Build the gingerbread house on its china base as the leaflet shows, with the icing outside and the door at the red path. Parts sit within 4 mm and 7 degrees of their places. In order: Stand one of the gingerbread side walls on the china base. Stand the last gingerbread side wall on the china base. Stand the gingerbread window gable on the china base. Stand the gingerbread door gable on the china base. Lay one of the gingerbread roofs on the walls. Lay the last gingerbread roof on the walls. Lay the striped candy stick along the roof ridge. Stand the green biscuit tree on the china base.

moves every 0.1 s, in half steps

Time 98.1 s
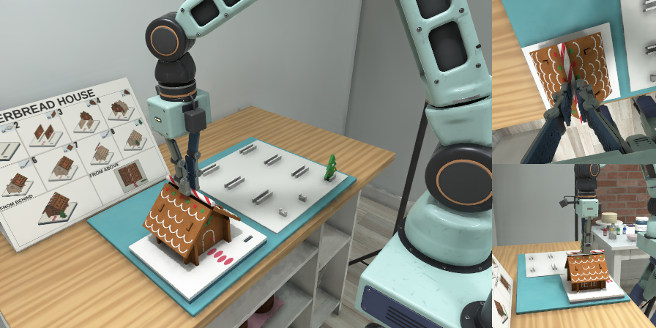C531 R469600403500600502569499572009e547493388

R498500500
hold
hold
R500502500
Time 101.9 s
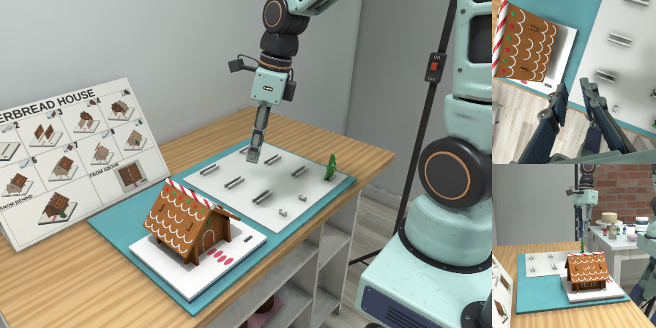C531 R504597429477597493513510599024e573485381

R569508550499464512500
R569510550499466512500
R569510550501466512500
R567510550501464512500
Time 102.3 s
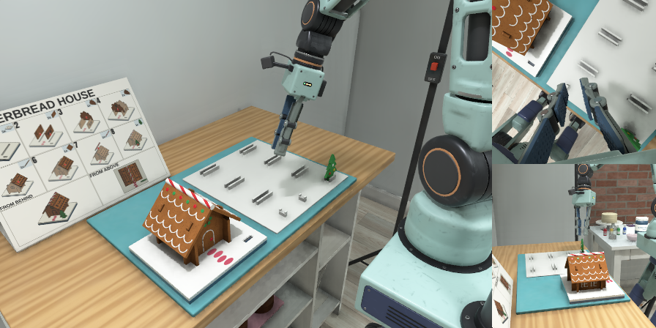C531 R519598440470594486486511599024e575485385

R571510550499464512500
R569510548499466512500
R567512546501466512500
R569512548501464512500
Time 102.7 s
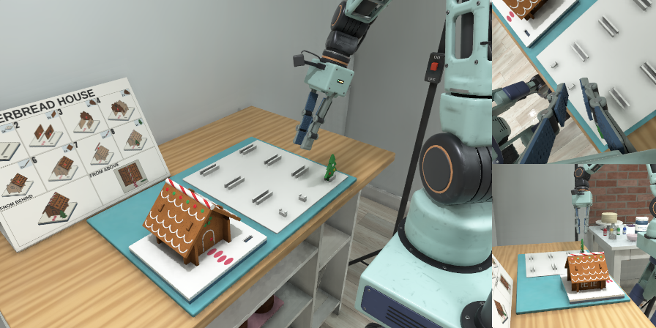C531 R534601451466591477460508591024e577488396

R569512548499464512500
R571512546499466512500
R571512546501466512500
R564514542501466512500e533532560
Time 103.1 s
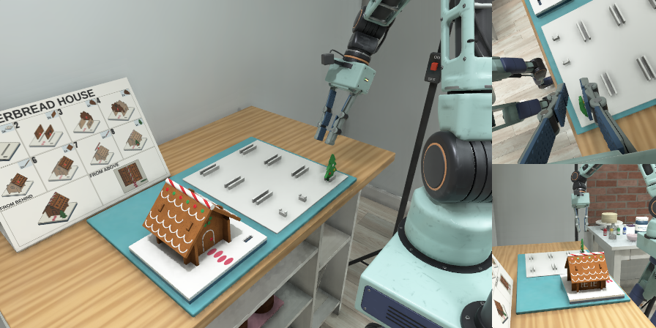C531 R550603461464587467437503578024e582493410

R554520539499468512500
R536540528500480506500
R519558515
R506556504
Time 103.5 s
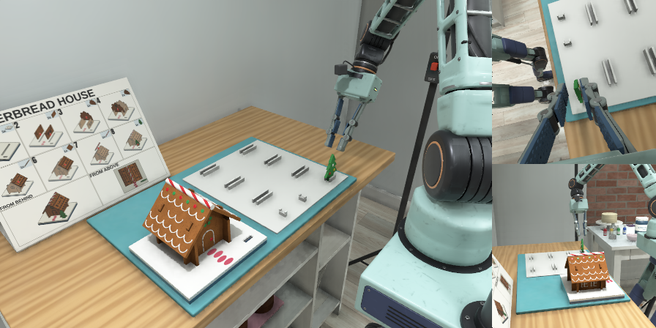C531 R557613466465586462428501569024e587501422

R502546500
R500534500
R498526502
R498514502
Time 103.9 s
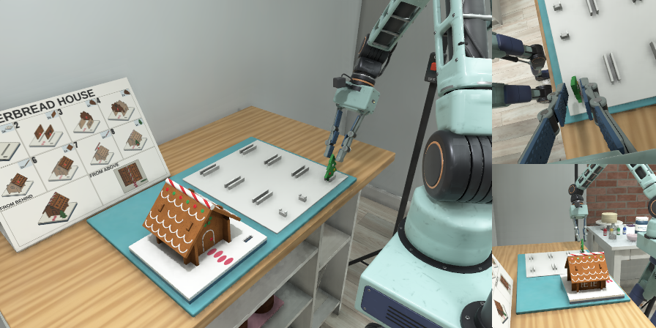C531 R557620466465586462428501569024e587504426

hold
hold
hold
R500500498500500502493
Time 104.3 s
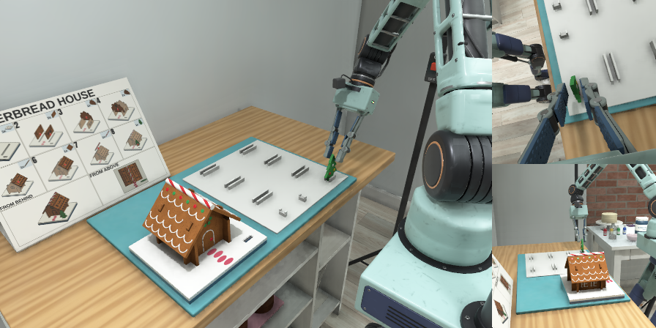C531 R557620466465586463428501569024e587504426

R498500498500500502476
R498498498500500500500
hold
R500500500
